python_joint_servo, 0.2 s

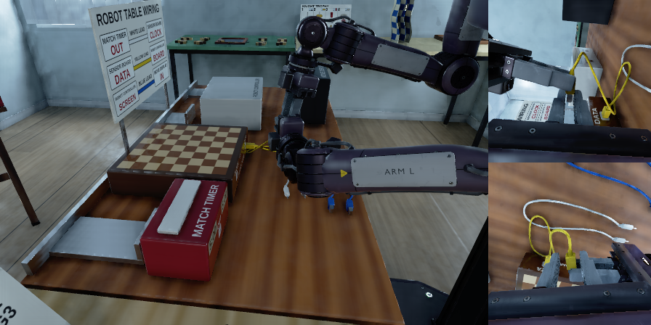R joints -4 -1 -12 112 10 -97 157, 454 -144 913, 19 9 -98, -42 91 0, 30. L joints 14 9 -35 66 -44 23 -91, 475 -124 904, 27 -96 0, 0 0 -100, 12. Torso joints 822. Base. Camera 459 613 1216, 12 -86 -50, -99 -14 -1
right.servo_j([-0.069, -0.014, -0.203, 1.962, 0.167, -1.691, 2.746])
right.gripper.move(0.030)
left.servo_j([0.247, 0.164, -0.611, 1.147, -0.765, 0.409, -1.585])
left.gripper.move(0.012)
torso.move(0.822)
base.move(0.000, 0.000, 0.000)

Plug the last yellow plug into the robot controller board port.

right.servo_j([-0.070, -0.008, -0.211, 1.957, 0.189, -1.683, 2.736])
left.gripper.move(0.000)
